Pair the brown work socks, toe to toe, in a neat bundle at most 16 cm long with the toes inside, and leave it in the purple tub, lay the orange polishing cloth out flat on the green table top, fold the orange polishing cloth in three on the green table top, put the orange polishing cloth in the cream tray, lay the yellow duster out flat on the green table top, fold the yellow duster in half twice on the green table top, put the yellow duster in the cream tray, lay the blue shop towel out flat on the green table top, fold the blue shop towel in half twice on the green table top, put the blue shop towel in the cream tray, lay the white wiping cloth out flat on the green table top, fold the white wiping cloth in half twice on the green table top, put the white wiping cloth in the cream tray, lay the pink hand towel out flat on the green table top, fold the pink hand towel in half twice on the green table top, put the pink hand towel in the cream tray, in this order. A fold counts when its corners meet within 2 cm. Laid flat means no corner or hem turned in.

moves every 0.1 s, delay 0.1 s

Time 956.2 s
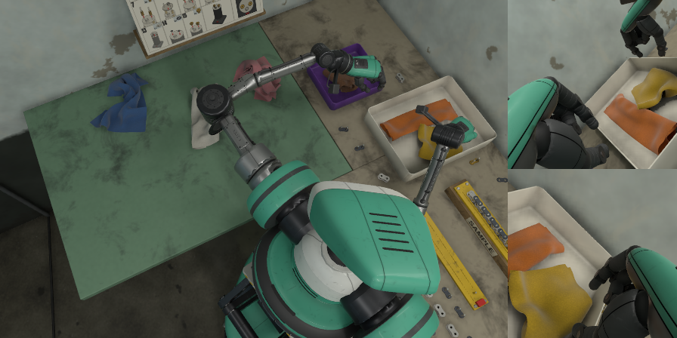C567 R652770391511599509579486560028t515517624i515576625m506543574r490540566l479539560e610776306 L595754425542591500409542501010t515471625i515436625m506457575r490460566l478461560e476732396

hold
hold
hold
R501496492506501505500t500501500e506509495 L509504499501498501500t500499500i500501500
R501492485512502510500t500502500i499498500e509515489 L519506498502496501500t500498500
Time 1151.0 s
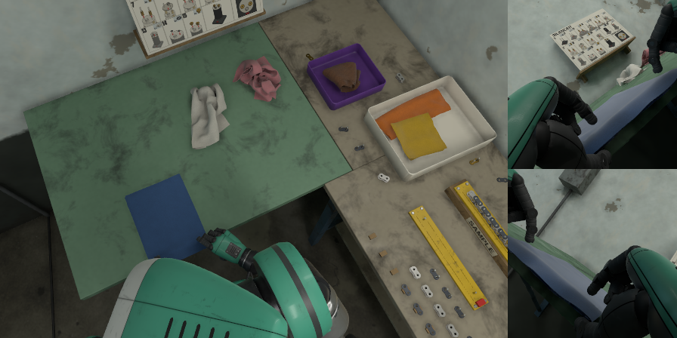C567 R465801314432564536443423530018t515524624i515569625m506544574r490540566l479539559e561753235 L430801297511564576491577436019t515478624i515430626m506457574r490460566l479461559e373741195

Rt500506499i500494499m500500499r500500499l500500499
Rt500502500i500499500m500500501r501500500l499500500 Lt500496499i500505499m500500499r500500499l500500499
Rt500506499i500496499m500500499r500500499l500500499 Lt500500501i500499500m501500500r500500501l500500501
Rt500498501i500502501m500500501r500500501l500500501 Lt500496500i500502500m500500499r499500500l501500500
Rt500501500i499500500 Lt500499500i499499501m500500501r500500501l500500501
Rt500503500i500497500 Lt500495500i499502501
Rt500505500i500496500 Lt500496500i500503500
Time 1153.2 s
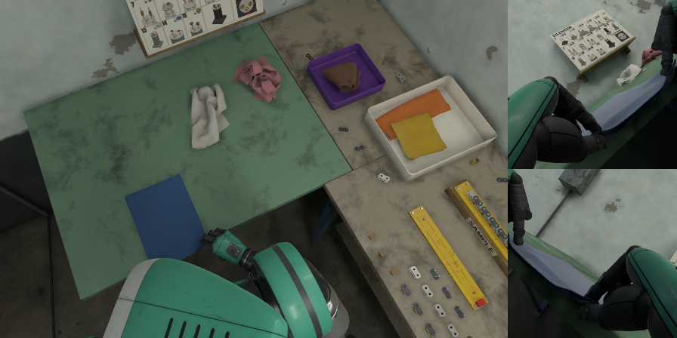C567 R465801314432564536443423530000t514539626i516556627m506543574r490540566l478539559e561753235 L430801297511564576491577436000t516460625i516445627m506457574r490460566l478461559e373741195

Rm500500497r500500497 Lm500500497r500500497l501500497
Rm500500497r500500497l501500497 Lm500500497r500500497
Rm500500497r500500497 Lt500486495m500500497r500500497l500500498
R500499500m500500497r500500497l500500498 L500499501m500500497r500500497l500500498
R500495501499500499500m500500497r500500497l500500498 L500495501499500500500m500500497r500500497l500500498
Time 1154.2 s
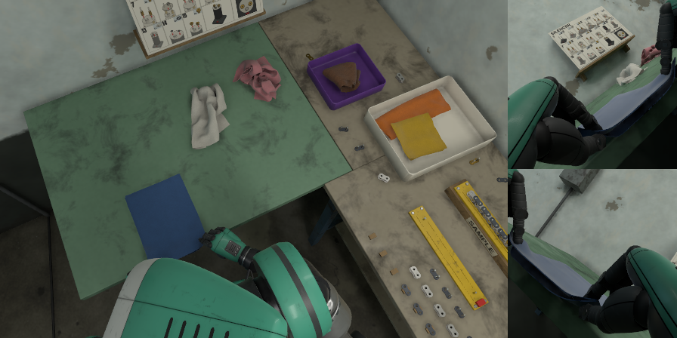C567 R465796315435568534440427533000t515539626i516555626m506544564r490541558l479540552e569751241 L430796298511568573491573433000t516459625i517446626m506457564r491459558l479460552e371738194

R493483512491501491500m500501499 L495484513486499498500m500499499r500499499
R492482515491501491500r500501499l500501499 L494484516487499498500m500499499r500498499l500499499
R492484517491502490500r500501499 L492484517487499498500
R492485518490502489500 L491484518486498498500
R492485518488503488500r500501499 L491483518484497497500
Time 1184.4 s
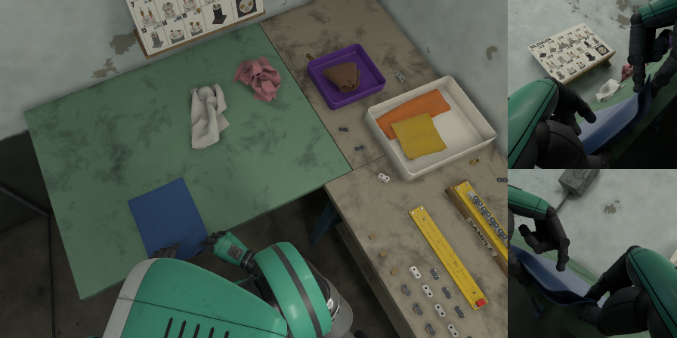C567 R466799313432564536443423530000t515538625i516554626m506545563r490543556l478542551e566751237 L442800306520564574483576438025t515481625i515426625m506457574r490460566l479461559e384751193

R499502500 L488500494500498500500
R500502500 L488500494500498500500
R500502500 L489499494500497500500
R500502501 L489499494500497500500
R500503501 L490499495500497500500
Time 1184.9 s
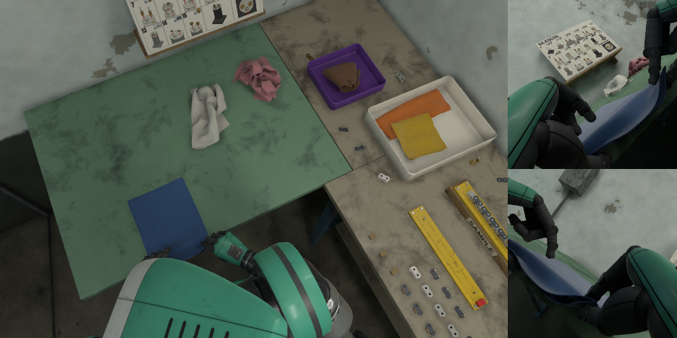C567 R466800313432564536443423530000t515538625i516554626m506545563r490543556l478542551e566751237 L436800303517564575486577438025t515481624i515425625m506457575r490460566l479461560e381748191

L490500496500498500500
R500502500 L493500497
hold
hold
hold
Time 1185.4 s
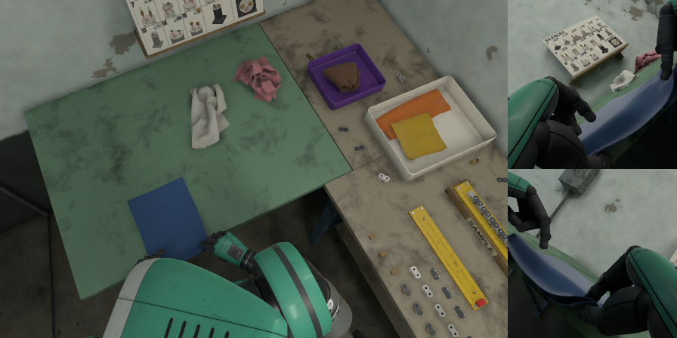C567 R466801313432564536443423530000t515538625i516554626m506545563r490543556l478542551e565751237 L433800301515564575487577437025t515481624i515425625m506457575r490460566l479461560e380746190

hold
L499500497500499500500t500496500i500505500
L498500495t500495499m500500499r500500499l500500499
L498499493500498500500t500498500i500502500
L498499494t500496500i500505500
L498500496
L499500498t500496500m500500501
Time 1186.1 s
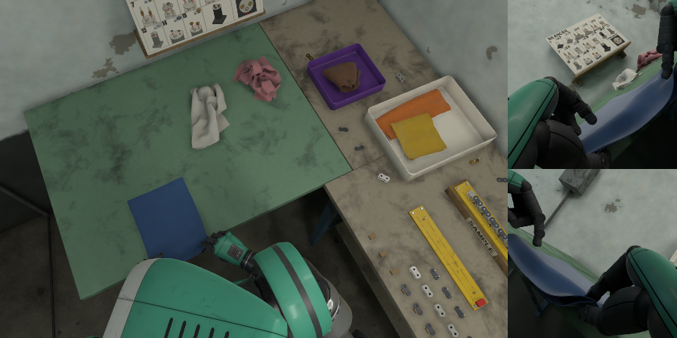C567 R466801313432564536443423530000t515538625i516554626m506545563r490543556l478542551e565751237 L432800299514564576489577437017t515476624i515431626m506457574r490460566l478461559e380745189

Li500503499
Lt500493498i501507498m500500498r500500499l501500499
Lt499500500i500501500m500499500r500500501l501500500
Lt500497500i500503500m500500499r500499500
Lt500499501i500500501m500500501r500500501l500500501
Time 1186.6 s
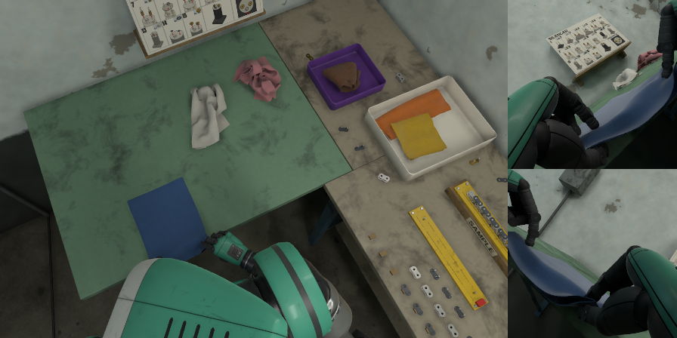C567 R466801313432564536443423530000t515538625i516554626m506545563r490543556l478542551e565751237 L432800298514564576489577437010t515472624i516436625m506457573r490460566l479461559e380744188

Lt500497501i500503501m500500501
Lt500496500i500503500
Lt500495500i500505500
Lt499495500i500506500
Lt499496500
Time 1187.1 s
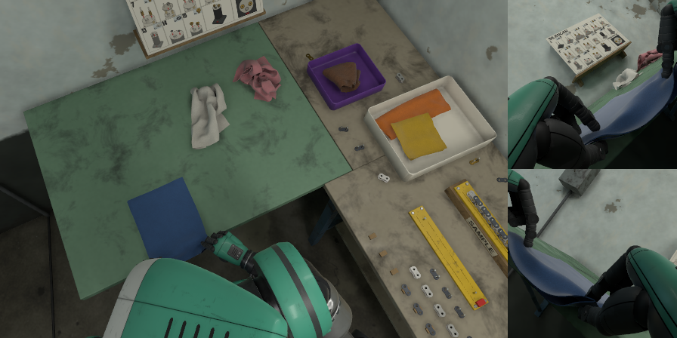C567 R466801313432564536443423530000t515538625i516554626m506545563r490543556l478542551e565751237 L432800298514564576489577437001t515466625i516442626m506457574r490460566l479461560e380744188

Lt500495500i501506500
Lt500495500i501506500
Lt500495500i501507499
Lt500494500i501508498
Lt500491499i500504499
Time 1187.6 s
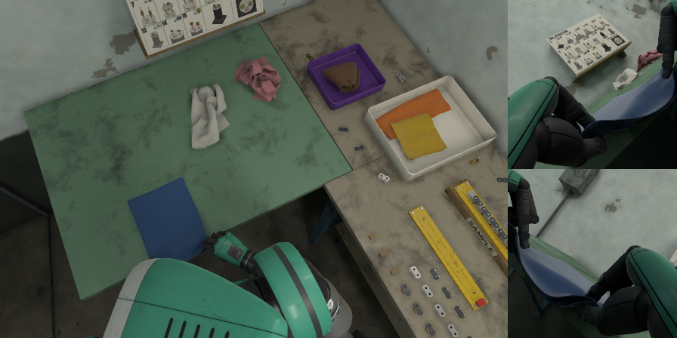C567 R466801313432564536443423530000t515538625i516554626m506545563r490543556l478542551e565751237 L432800299514564576489577437000t515463626i516446626m506457574r490460566l479461560e380744188

Lt501493498i501506498
Lt501489496i502511497m500500498r500499498l500500499
Lt501489496i502513496m500500497r500500497l500500497
Lt501491497i502510497m500500497r500500497
R499497501 L501498500499499500500m500500497r500500497l501500497
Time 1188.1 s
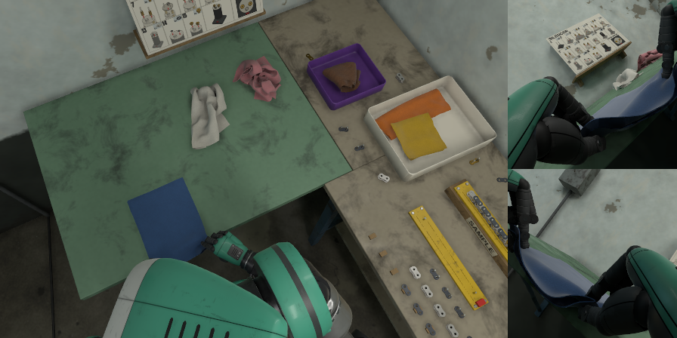C567 R466801313432564536443423530000t515538625i516554626m506545563r490543556l478542551e565751237 L432800298514564576489577437000t515462626i517447626m506456571r490460563l479461557e380744188

R498493502499500499500 L501494499498498500500m500500497r500500497
R498490503499500498500 L501491499497498500500i501509497m500500497r500499498l500499498e504498491
R498489504499500498500 L501490500497498501500t500489497m500500497r500499498
R497489507496500496500 L500490502495498500500l500499499
R495487509493501493500 L498488505491498499500i501510497r499499498l500499499
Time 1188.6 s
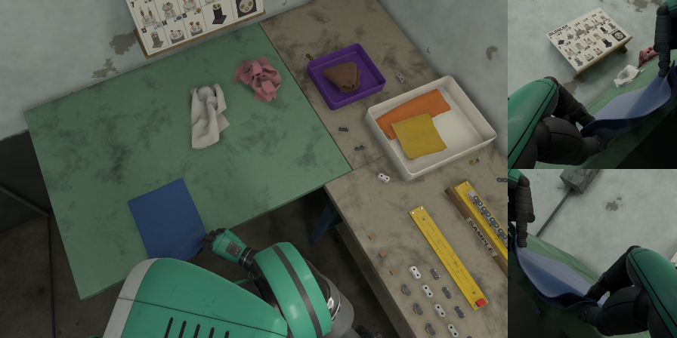C567 R465797315435568534441426532000t515538625i516553626m506545563r490543556l478542551e570751242 L432796298511568573491573433000t515462626i517447626m506456567r490459560l479460554e381744185

R493485511491501491500 L495487509487498498500
R493485512491501491500 L494484513487499498500t501489496m500499499l500500499e494497504
R493485514490501491500 L494483515487499498500t501487496i502511496r500499499
R492485515490501490500 L493485516486499499500m500499498l500500499
R491484516489502489500 L492486517484499497500i502511496r500499498l500499499
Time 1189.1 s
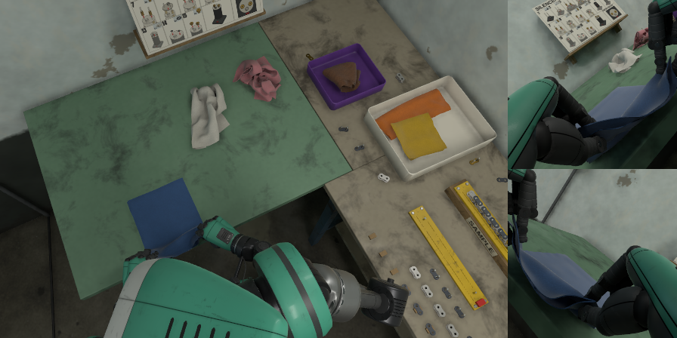C567 R462790321447582523431443544000t516538625i516553626m506545563r490543556l478542551e583745277 L429789304512582556495557418000t515463626i517448626m506455565r490458558l478459553e376741189

R492484517487503489500 L491485517483498496500t501484495i502513495m500500498l500499498
R492484518485503489500 L492484517482497495500t501482495i502514495
R492484519484503488500 L492484517481497495500t501481494i501515494
R491485519484503488500e481491543 L491485518481497494500m500500499r500499499
R490486519484503489500 L491487518481497494500
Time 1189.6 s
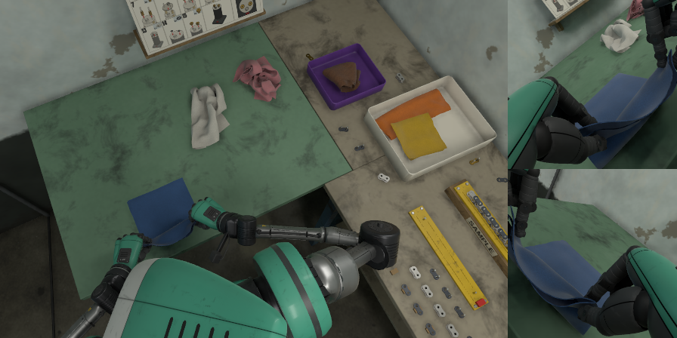C567 R458783329466594503425471559000t515538625i516553626m506545563r490543556l478542551e578738305 L425782312517594530503530405000t514461626i516447626m506455563r490457556l478458551e366737206

R490488519485503490500 L492489518482496494500
R491491517486503491500 L493491517483496494500
R491493516486504492500 L493493516484496493500
R491495516486505492500 L492495515485495494500
R491496517487505492500 L492496516486495494500
